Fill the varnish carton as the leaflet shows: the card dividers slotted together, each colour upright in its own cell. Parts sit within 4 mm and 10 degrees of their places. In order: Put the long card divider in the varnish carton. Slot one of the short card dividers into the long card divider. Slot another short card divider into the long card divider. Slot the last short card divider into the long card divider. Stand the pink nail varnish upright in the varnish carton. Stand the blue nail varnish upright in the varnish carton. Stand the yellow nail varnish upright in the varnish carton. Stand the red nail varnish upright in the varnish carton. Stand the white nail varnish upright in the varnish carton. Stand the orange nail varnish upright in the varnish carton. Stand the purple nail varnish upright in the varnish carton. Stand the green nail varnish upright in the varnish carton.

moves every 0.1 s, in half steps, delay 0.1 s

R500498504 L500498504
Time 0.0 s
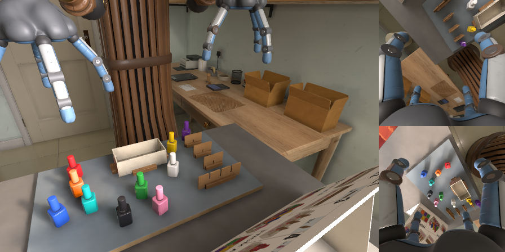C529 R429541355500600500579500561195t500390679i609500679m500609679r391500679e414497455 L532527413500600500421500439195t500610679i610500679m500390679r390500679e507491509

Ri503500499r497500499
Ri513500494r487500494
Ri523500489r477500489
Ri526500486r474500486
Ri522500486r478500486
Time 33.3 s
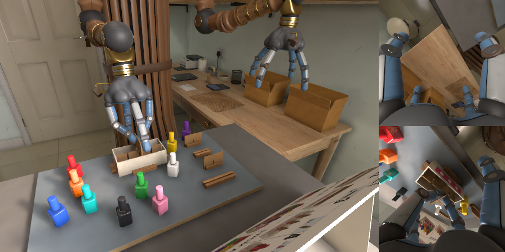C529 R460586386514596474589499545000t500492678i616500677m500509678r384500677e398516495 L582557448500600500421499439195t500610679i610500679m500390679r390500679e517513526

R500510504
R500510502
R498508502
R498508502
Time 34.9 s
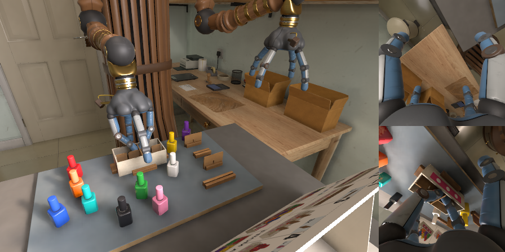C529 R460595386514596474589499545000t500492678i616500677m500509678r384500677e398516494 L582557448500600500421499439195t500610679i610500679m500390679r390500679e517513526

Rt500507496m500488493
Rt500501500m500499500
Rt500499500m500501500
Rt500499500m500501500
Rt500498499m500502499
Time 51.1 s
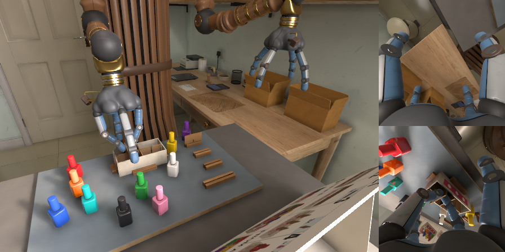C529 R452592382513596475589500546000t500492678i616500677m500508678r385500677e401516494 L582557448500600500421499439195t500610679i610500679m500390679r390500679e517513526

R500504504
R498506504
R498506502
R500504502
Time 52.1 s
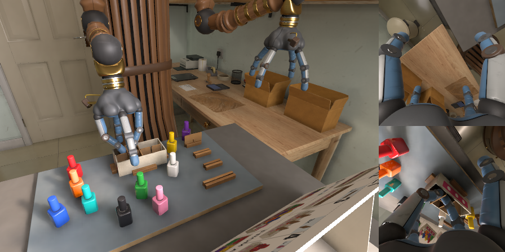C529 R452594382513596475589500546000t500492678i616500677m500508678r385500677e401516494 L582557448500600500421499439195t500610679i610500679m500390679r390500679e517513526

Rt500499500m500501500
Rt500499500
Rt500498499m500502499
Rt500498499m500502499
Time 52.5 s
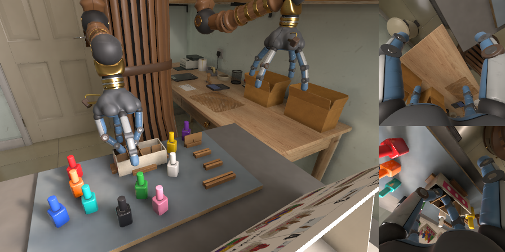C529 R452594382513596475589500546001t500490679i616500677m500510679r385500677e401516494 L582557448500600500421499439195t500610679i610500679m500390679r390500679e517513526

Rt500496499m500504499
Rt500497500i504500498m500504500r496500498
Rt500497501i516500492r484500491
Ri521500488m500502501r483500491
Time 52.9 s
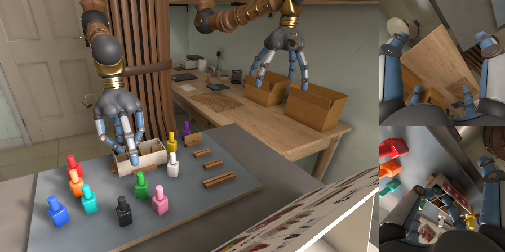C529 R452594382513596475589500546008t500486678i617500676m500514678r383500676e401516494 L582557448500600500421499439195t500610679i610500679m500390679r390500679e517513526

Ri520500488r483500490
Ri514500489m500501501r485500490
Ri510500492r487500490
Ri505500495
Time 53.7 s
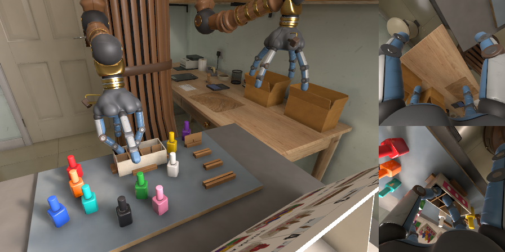C529 R452594382513596475589500546012t500485679i643500660m500516679r358500661e401516494 L582557448500600500421499439195t500610679i610500679m500390679r390500679e517513526

R498478502
R498472504
R500462502
R502454502500502500500
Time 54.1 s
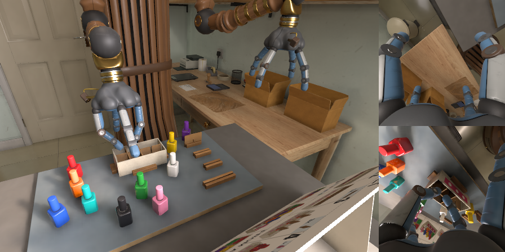C529 R452588382513596475589500546012t500485679i645500658m500516679r358500661e400516495 L582557448500600500421499439195t500610679i610500679m500390679r390500679e517513526

R500446502500506500500
R502446504500514500500
R512450507502524500500
R523462513502532500500
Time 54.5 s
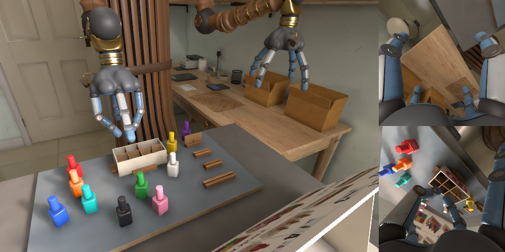C529 R453577382511596474592500539012t500485679i645500659m500516679r358500661e400516495 L582557448500600500421499439195t500610679i610500679m500390679r390500679e517513526

R535476518500534500500
R543488523500534500500
R547494523500534500500
R545498521500534500500
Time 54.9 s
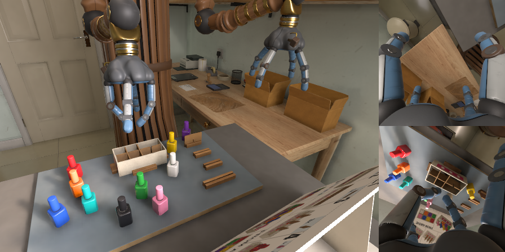C529 R461572386504596472599500513011t500485679i645500659m500516679r358500661e402516494 L582557448500600500421499439195t500610679i610500679m500390679r390500679e517513526

R543500521502534500500
R541500523502534500500
R539498522500534500500
R539498522500534500500
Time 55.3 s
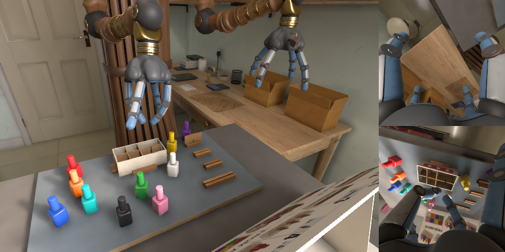C529 R470572390496596473599500486011t500485679i645500659m500516679r358500661e406517490 L582557448500600500421499439195t500610679i610500679m500390679r390500679e517513526

R539498522500534498500
R537496520502534498500
R535498520502534500500
R539500520502534500500
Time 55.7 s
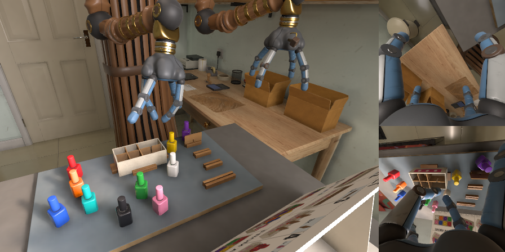C529 R478572395490596475592499460011t500485679i645500659m500516679r358500661e410517485 L582557448500600499421499439195t500610679i610500679m500390679r390500679e517514526

R539500520500534500500
R539498520500534500500
R541498523502532498500
R543500523502532498500
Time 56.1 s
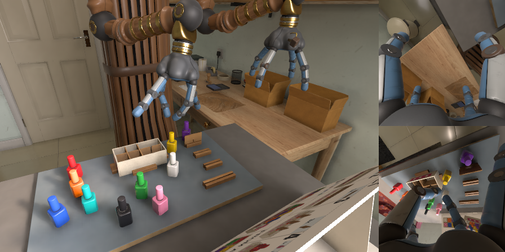C529 R487572399483596478578499437011t500485679i645500659m500516679r358500661e415517478 L582557448500600500421499439195t500610679i610500679m500390679r390500679e517514526

R545500523502534500500
R549498525502534500500
R550498527500532498500
R551502525500528498500
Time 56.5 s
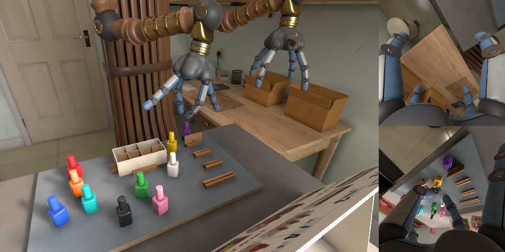C529 R497572404478596484559500419011t500485679i645500659m500516679r358500661e422516471 L582557448500600500421499439195t500610679i610500679m500390679r390500679e517514526

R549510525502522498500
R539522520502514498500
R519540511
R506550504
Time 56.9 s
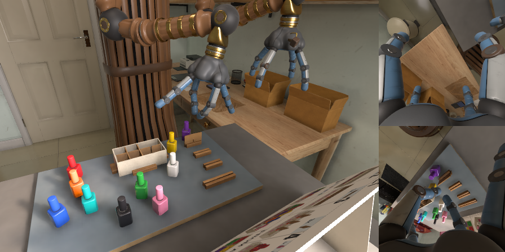C529 R507576409476596487546500411011t500485679i645500659m500516679r358500661e430515465 L582557448500600499421499439195t500610679i610500679m500390679r390500679e517514526

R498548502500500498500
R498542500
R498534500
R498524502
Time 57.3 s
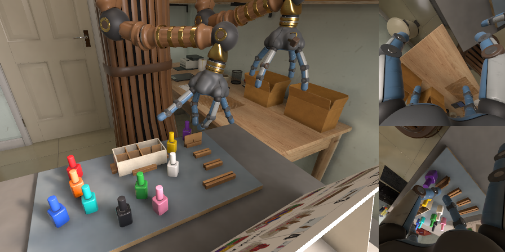C529 R507587409476596488546500411011t500485679i645500659m500516679r358500661e430515464 L582557448500600499421499439195t500610679i610500679m500390679r390500679e517514526

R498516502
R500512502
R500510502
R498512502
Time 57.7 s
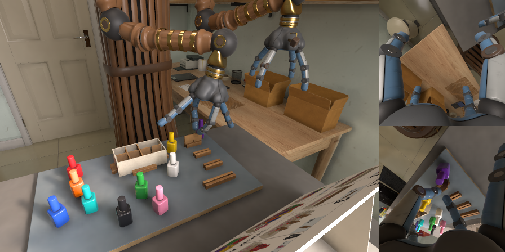C529 R508591409477596488546500411011t500485679i645500659m500516679r358500661e430515464 L582557448500600499421499439195t500610679i610500679m500390679r390500679e517514526

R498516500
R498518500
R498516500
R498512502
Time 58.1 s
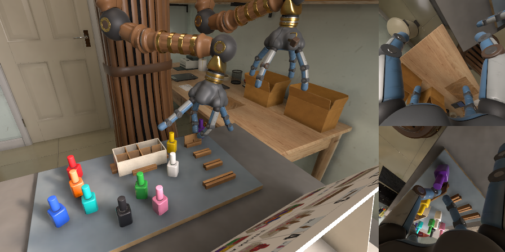C529 R508595409477596488546500411011t500485679i645500659m500516679r358500661e431515464 L582557448500600499421499439195t500610679i610500679m500390679r390500679e517514526

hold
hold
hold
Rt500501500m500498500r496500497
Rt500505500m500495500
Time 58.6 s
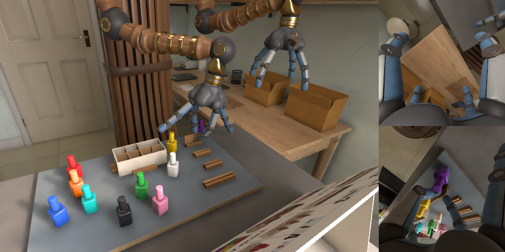C529 R508596409477596488546500411011t500485679i645500659m500516679r358500661e431515464 L582557448500600499421499439195t500610679i610500679m500390679r390500679e517514526

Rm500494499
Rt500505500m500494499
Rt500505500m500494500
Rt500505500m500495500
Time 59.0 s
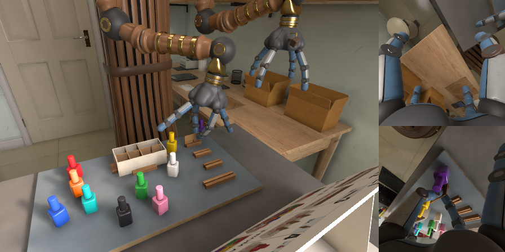C529 R508596409477597488546500411001t500490679i645500659m500510679r354500658e430515464 L582557448500600499421499439195t500610679i610500679m500390679r390500679e517514526

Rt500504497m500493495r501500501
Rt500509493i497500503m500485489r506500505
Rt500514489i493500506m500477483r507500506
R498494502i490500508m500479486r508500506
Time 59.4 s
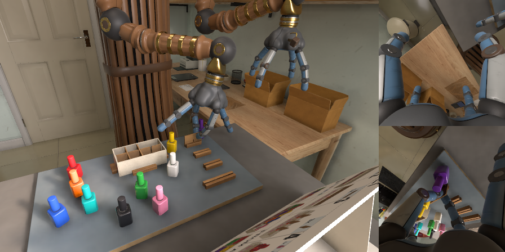C529 R508596409477597488546500411000t500491678i644500660m500509678r357500660e430515464 L582557448500600499421499439195t500610679i610500679m500390679r390500679e517514526

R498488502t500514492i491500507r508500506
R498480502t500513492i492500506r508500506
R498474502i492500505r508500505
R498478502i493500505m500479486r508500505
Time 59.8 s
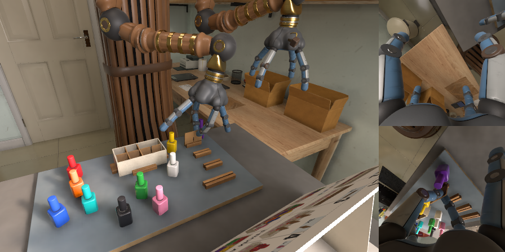C529 R508593409477597487546499411000t500492678i633500668m500508678r366500667e430515465 L582557448500600499421499439195t500610679i610500679m500390679r390500679e517514526

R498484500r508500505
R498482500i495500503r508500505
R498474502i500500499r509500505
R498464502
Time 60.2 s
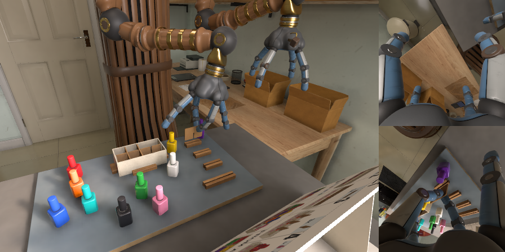C529 R508588409477597488546499411000t500492678i626500673m500508678r376500673e430515465 L582557448500600500421499439195t500610679i610500679m500390679r390500679e517514526

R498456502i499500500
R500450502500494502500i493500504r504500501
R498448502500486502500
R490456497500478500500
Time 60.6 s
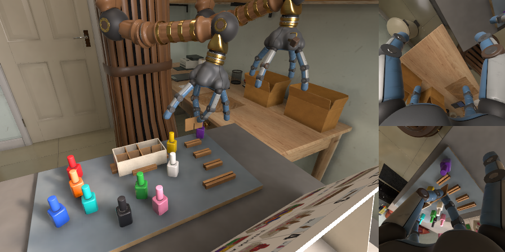C529 R508578409477596486549499413000t500492678i623500674m500508678r383500676e430515465 L582557448500600499421499439195t500610679i610500679m500390679r390500679e517514526

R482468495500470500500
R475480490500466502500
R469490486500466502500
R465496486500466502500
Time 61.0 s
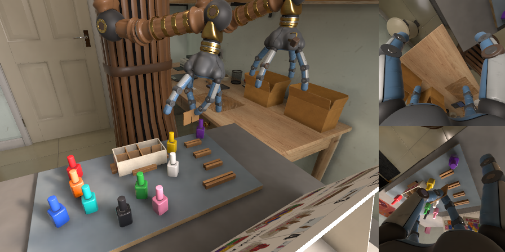C529 R504572408481597482568500427000t500492678i620500676m500508678r384500676e426516468 L582557448500600499421499439195t500610679i610500679m500390679r390500679e517514526

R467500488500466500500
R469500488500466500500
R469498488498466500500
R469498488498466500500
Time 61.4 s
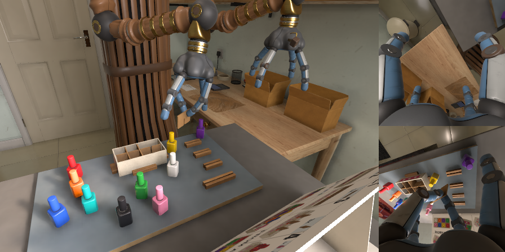C529 R497572404486597478585500448000t500492678i620500676m500508678r384500676e419517474 L582557448500600499421499439195t500610679i610500679m500390679r390500679e517514526

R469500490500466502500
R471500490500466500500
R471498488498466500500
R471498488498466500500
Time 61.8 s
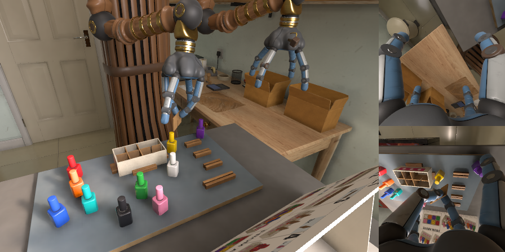C529 R491572401493597475596500472000t500492678i620500676m500508678r384500676e414517481 L582557448500600499421499439195t500610679i610500679m500390679r390500679e517513526

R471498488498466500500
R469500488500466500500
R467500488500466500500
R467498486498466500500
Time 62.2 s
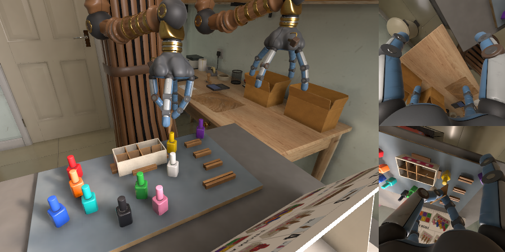C529 R485572398500597474600500499000t500492678i620500676m500508678r384500676e409517486 L582557448500600499421499439195t500610679i610500679m500390679r390500679e517513526

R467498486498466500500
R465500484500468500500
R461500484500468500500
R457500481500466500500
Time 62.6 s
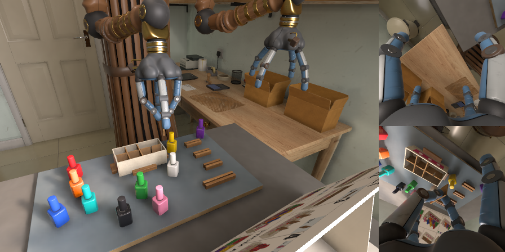C529 R477572395506597475597500525000t500492678i620500676m500508678r384500676e405517490 L582557448500600499421499439195t500610679i610500679m500390679r390500679e517513526

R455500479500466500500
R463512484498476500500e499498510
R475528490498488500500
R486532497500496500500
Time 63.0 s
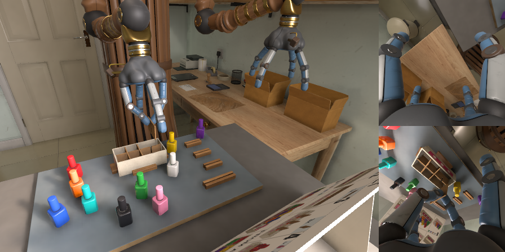C529 R469575391512596476589500545000t500492678i620500676m500508678r384500676e403516493 L582557448500600499421499439195t500610679i610500679m500390679r390500679e517513526

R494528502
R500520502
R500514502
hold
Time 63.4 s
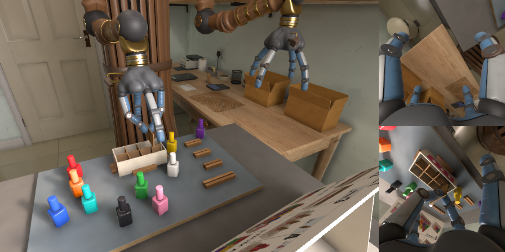C529 R468580390512597477589500546000t500492678i620500676m500508678r384500676e403516494 L582557448500600500421499439195t500610679i610500679m500390679r390500679e517513526

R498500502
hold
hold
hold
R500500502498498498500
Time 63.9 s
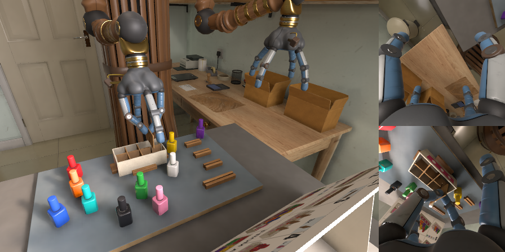C529 R468581390512597477589500546000t500492678i620500676m500508678r384500676e403516494 L582557448500600500421499439195t500610679i610500679m500390679r390500679e517513526

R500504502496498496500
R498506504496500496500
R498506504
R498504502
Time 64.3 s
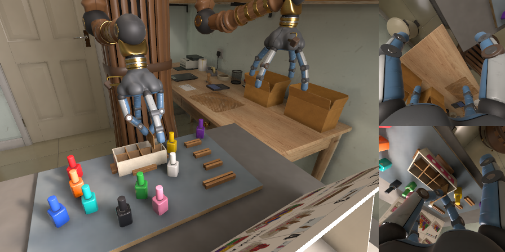C529 R468582390514596475589499546000t500492678i620500676m500508678r384500676e402516496 L582557448500600500421499439195t500610679i610500679m500390679r390500679e517513526

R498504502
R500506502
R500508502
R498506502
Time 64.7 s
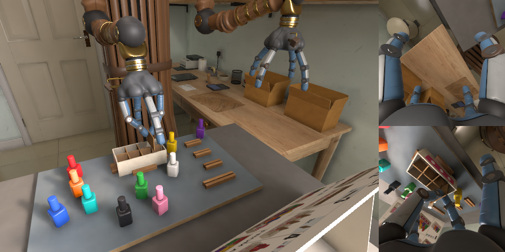C529 R468584390514596475589499546000t500492678i620500676m500508678r384500676e401516496 L582557448500600500421499439195t500610679i610500679m500390679r390500679e517513526

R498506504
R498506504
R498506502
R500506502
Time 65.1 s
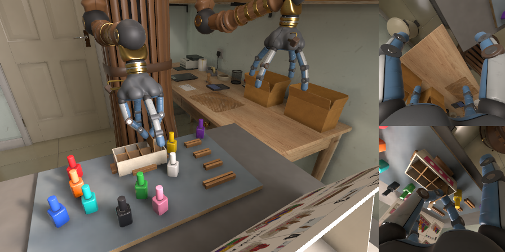C529 R468585391514596475589499546000t500492678i620500676m500508678r384500676e401516496 L582557448500600500421499439195t500610679i610500679m500390679r390500679e517513526

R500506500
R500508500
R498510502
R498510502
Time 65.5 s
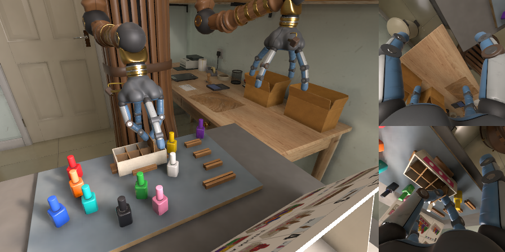C529 R468587390514596475589499546000t500492678i620500676m500508678r384500676e401516496 L582557448500600500421499439195t500610679i610500679m500390679r390500679e517513526

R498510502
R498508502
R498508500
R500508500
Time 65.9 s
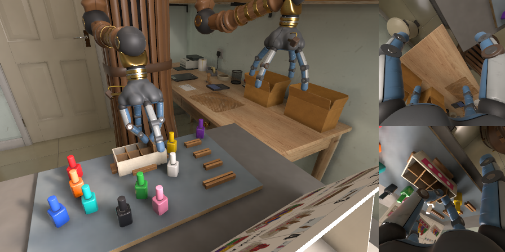C529 R468590390514596475589499546000t500492678i620500676m500508678r384500676e401516496 L582557448500600499421499439195t500610679i610500679m500390679r390500679e517513526

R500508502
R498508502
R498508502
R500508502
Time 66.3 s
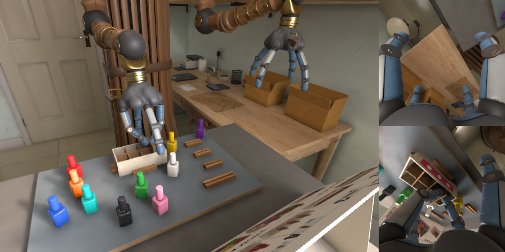C529 R468592390514596475589499546000t500492678i620500676m500508678r384500676e401516496 L582557448500600500421499439195t500610679i610500679m500390679r390500679e517513526

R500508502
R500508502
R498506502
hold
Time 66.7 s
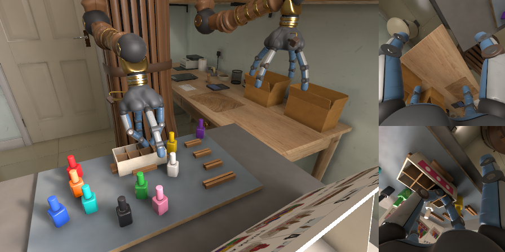C529 R468594390514596475589499546000t500492678i620500676m500508678r384500676e402516495 L582557448500600500421499439195t500610679i610500679m500390679r390500679e517513526

hold
Rt500511494i499500500m500481488
Rt500504497m500492495
Rt500499500i501500500m500501500
Ri501500500
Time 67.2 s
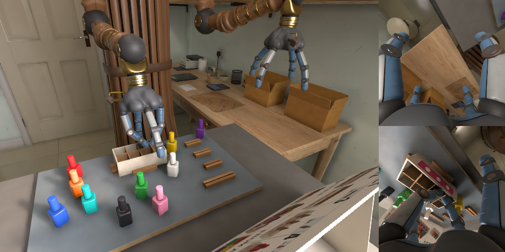C529 R468594390514596475589499546000t500491678i619500676m500509678r384500676e401516495 L582557448500600500421499439195t500610679i610500679m500390679r390500679e517513526

Rt500499500m500502500
Rt500498499m500502499
Rt500497499i501500499m500503499r498500499
Rt500497500m500503500
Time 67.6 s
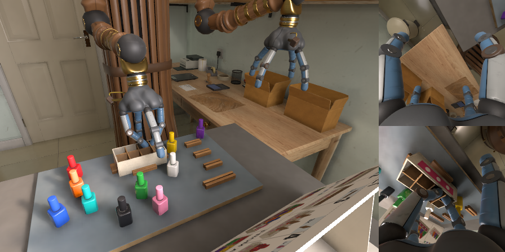C529 R468594390514596475589499546002t500489678i620500676m500511678r384500676e401516495 L582557448500600500421499439195t500610679i610500679m500390679r390500679e517513526

Ri511500494r488500494
R500488502t500498501i516500490m500502501r481500489
R500474502i519500487r482500490
R500460502502500500500i513500490r486500491
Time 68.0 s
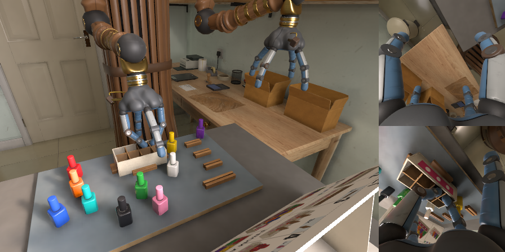C529 R468593390514596475589499546008t500486678i629500671m500514678r374500671e401516496 L582557448500600500421499439195t500610679i610500679m500390679r390500679e517513526

R500452500i510500492r489500492
R502448496506504502500i506500495r492500493
R501448490510508507500i504500496r494500495
R503456476513508509500m500501500
